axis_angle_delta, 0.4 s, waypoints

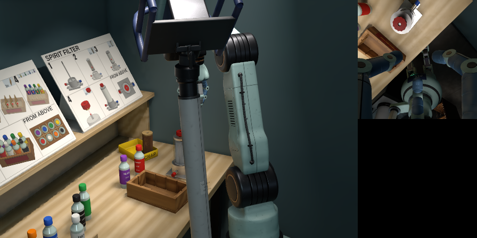R 414 -102 311, -1 1 -100, -70 -71 0, 50, tips 0 -33 147, 29 17 147, -29 17 147. Base. Camera -851 728 871, 79 -47 -38, -52 -86 -1

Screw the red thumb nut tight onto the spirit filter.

done
